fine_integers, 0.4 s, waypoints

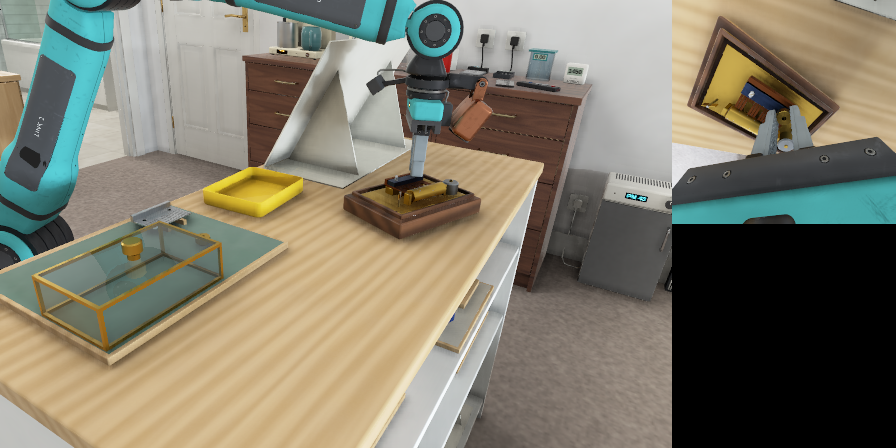R 827 243 73, 0 -1 -100, -38 92 0, 18. Camera 1044 -548 334, -38 82 -42, 90 44 5
82685,24342,7296,6153,-30776,80,1771

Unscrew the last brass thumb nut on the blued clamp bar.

82790,24375,7249,20909,-23475,58,1171
